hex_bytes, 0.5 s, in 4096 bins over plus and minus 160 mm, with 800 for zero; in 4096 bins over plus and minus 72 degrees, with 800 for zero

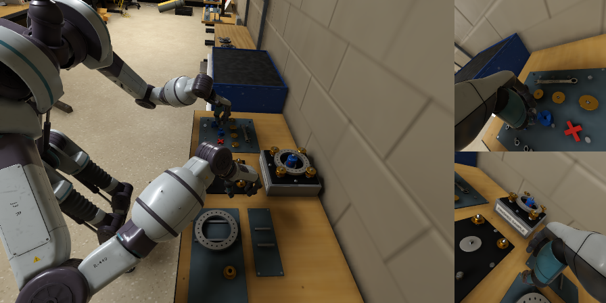R 103 657 516, 1 100 1, 95 -1 30, 46, tips 21 25 153, 33 91 154, 9 91 154. L 25 673 998, 0 100 0, -69 0 -72, 11, tips 21 -39 153, 33 -70 154, 9 -70 155. Base. Camera 1554, 6 66 75, 100 -8 0

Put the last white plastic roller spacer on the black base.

1564F38138118018759BB800800800800800800800800800CC2D5C74D8027FFA7CFFF8017F37F4800800800800800800800800800
